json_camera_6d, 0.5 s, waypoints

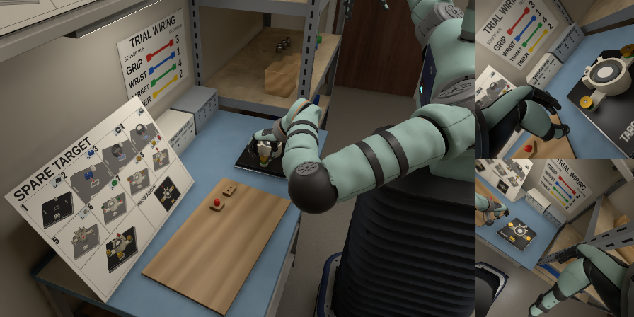R 351 -400 976, 30 85 43, -81 -1 59, 81, tips 13 -10 103, 18 89 104, 3 90 105. L 71 -6 1026, -7 77 63, 88 34 -33, 27, tips 13 -19 105, 20 -59 105, 6 -59 105. Base. Camera 712, 0 -79 -61
{"right": {"position": [0.351, -0.400, 0.976], "rotation": [-0.506, 0.525, -0.684, -0.809, -0.013, 0.588], "gripper": 0.081, "thumb": [0.013, -0.010, 0.103], "index": [0.018, 0.089, 0.104], "middle": [0.003, 0.090, 0.105]}, "left": {"position": [0.071, -0.006, 1.026], "rotation": [0.471, -0.532, 0.704, 0.880, 0.344, -0.329], "gripper": 0.027, "thumb": [0.013, -0.019, 0.105], "index": [0.020, -0.059, 0.105], "middle": [0.006, -0.059, 0.105]}, "base": [0.000, 0.000, 0.000]}

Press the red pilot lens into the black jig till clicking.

{"right": {"position": [0.351, -0.399, 0.976], "rotation": [-0.506, 0.526, -0.684, -0.809, -0.014, 0.588], "gripper": 0.081, "thumb": [0.013, -0.010, 0.103], "index": [0.018, 0.089, 0.104], "middle": [0.003, 0.089, 0.105]}, "left": {"position": [-0.056, 0.076, 0.940], "rotation": [0.595, -0.489, 0.638, 0.804, 0.365, -0.470], "gripper": 0.027, "thumb": [0.013, -0.019, 0.105], "index": [0.020, -0.059, 0.105], "middle": [0.006, -0.059, 0.106]}, "base": [0.000, 0.000, 0.000]}
